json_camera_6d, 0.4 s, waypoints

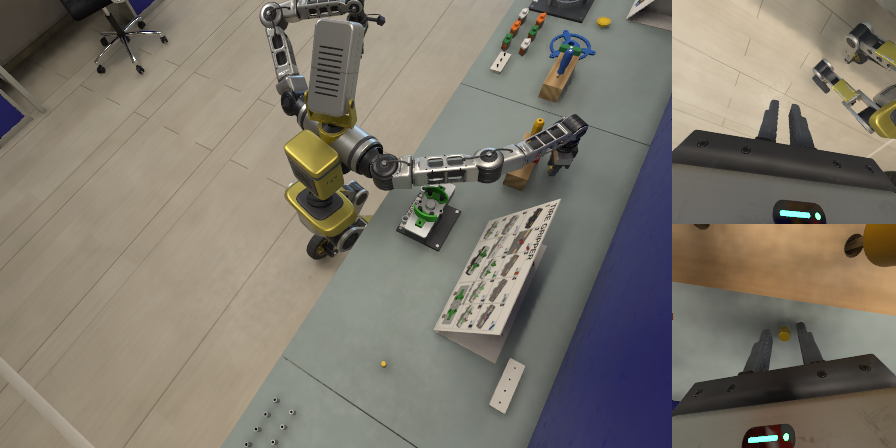R 740 -192 1456, 14 47 87, 14 -88 45, 35. L 90 -645 1604, 13 47 88, -30 86 -41, 16. Base. Camera 1316, -13 -46 -88
{"right": {"position": [0.740, -0.192, 1.456], "rotation": [-0.980, -0.064, 0.187, 0.143, -0.882, 0.449], "gripper": 0.035}, "left": {"position": [0.090, -0.645, 1.604], "rotation": [0.945, 0.211, -0.249, -0.300, 0.860, -0.413], "gripper": 0.016}, "base": [0.000, 0.000, 0.000]}

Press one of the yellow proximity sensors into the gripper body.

{"right": {"position": [0.740, -0.192, 1.456], "rotation": [-0.980, -0.064, 0.188, 0.143, -0.882, 0.448], "gripper": 0.000}, "left": {"position": [0.090, -0.645, 1.604], "rotation": [0.945, 0.211, -0.249, -0.301, 0.860, -0.413], "gripper": 0.016}, "base": [0.000, 0.000, 0.000]}
